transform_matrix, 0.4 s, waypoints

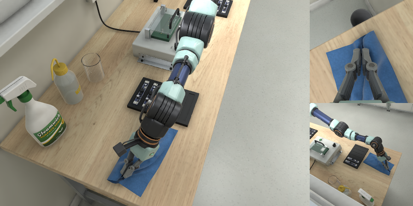R 628 -379 30, 35 -49 -80, -80 -59 1, 2. Base. Camera 875 -313 703, -59 4 -81, 9 100 -1
matrix: 0.483 -0.804 0.347 0.628 -0.640 -0.595 -0.487 -0.379 0.598 0.013 -0.802 0.030; gripper: 0.002
base: 0.000 0.000 0.000

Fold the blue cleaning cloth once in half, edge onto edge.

matrix: 0.483 -0.804 0.347 0.632 -0.640 -0.594 -0.487 -0.374 0.598 0.013 -0.802 0.037; gripper: 0.005
